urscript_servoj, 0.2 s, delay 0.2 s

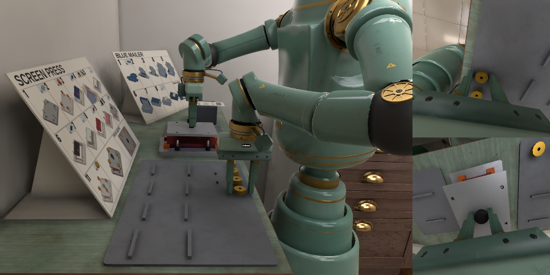R joints 76 18 -80 106 112 -121 123, 414 -31 89, 0 -1 -100, -5 100 0, 29. L joints 33 65 -54 136 91 -109 8, 306 269 21, 0 0 -100, 100 0 0, 37. Torso joints 302. Base. Camera 429 877 334, -6 -95 -31, -100 5 5
servoj([1.3270, 0.3195, -1.3993, 1.8479, 1.9489, -2.1205, 2.1472]) # right
rq_move(188) # right
servoj([0.5827, 1.1290, -0.9351, 2.3792, 1.5858, -1.9094, 0.1456]) # left
rq_move(169) # left
set_torso([0.302])
set_base([0.000, 0.000, 0.0000])

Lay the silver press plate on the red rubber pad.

servoj([1.3054, 0.3033, -1.4056, 1.8314, 1.9155, -2.1056, 2.1372]) # right
rq_move(203) # right
servoj([0.5806, 1.1303, -0.9347, 2.3798, 1.5834, -1.9070, 0.1444]) # left
rq_move(176) # left
set_base([0.000, 0.000, -0.0004])
